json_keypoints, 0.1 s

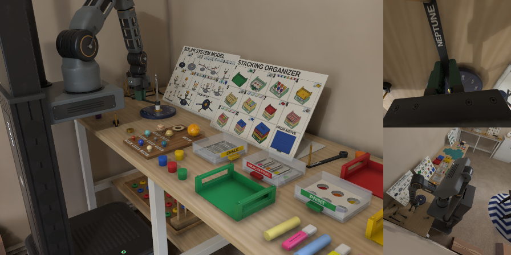R 371 139 816, 0 0 -100, 98 21 0, 12. Base. Camera -358 -1300 1285, 54 76 -37, 81 -59 -2
{"arm": {"points": [371.1, 139.6, 936.4, 355.6, 135.9, 816.4, 386.6, 142.5, 816.4]}, "base": [0.0, 0.0, 0.000]}

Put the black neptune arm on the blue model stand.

{"arm": {"points": [371.0, 139.6, 934.7, 361.2, 137.2, 814.7, 380.8, 141.4, 814.7]}}
